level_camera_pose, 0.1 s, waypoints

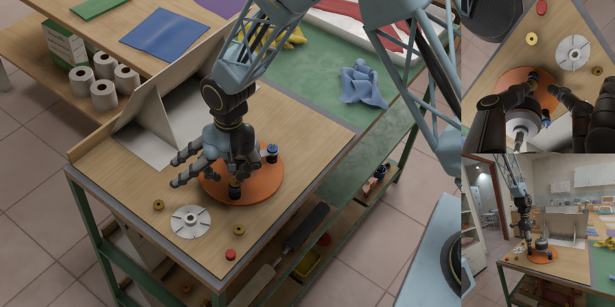R -5 991 766, 0 100 0, -100 0 -2, 32, tips 0 -27 177, 30 123 159, 0 28 178, -30 125 157. Camera 1102, 0 77 64, 100 0 0
R499748442500600500400500498032t500500500i500500500m500500500r500500500

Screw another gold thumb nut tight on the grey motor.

R501748442500600500401500487035t500497499i500502498r500499500
